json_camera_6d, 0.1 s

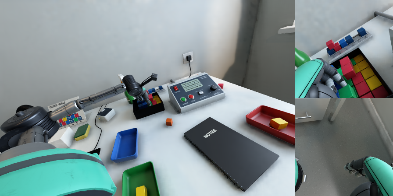R 396 613 -37, 3 96 29, 74 -21 64, 96, tips 15 -12 123, 21 106 124, 4 106 125, -13 107 122, -28 104 102. L 8 27 604, 42 73 55, 18 52 -83, 12, tips 15 -28 124, 15 -67 125, 7 -43 74, -10 -40 66, -21 -39 60. Base. Head 48 15. Camera 1118, -28 -83 -48
{"right": {"position": [0.396, 0.613, -0.037], "rotation": [-0.672, -0.195, 0.714, 0.740, -0.214, 0.638], "gripper": 0.096, "thumb": [0.015, -0.012, 0.123], "index": [0.021, 0.106, 0.124], "middle": [0.004, 0.106, 0.125], "ring": [-0.013, 0.107, 0.122], "little": [-0.028, 0.104, 0.102]}, "left": {"position": [0.008, 0.027, 0.604], "rotation": [0.890, -0.449, -0.085, 0.184, 0.523, -0.833], "gripper": 0.012, "thumb": [0.015, -0.028, 0.124], "index": [0.015, -0.067, 0.125], "middle": [0.007, -0.043, 0.074], "ring": [-0.010, -0.040, 0.066], "little": [-0.021, -0.039, 0.060]}, "base": [0.000, 0.000, 0.000], "head": [0.836, 0.261]}

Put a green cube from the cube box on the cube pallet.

{"right": {"position": [0.396, 0.613, -0.037], "rotation": [-0.672, -0.195, 0.714, 0.740, -0.214, 0.638], "gripper": 0.096, "thumb": [0.015, -0.012, 0.123], "index": [0.021, 0.106, 0.124], "middle": [0.004, 0.106, 0.125], "ring": [-0.013, 0.107, 0.122], "little": [-0.028, 0.104, 0.102]}, "left": {"position": [0.009, 0.027, 0.605], "rotation": [0.890, -0.448, -0.085, 0.184, 0.523, -0.833], "gripper": 0.009, "thumb": [0.015, -0.031, 0.123], "index": [0.015, -0.063, 0.125], "middle": [0.007, -0.043, 0.074], "ring": [-0.010, -0.040, 0.066], "little": [-0.021, -0.039, 0.060]}, "base": [0.000, 0.000, 0.000], "head": [0.835, 0.264]}
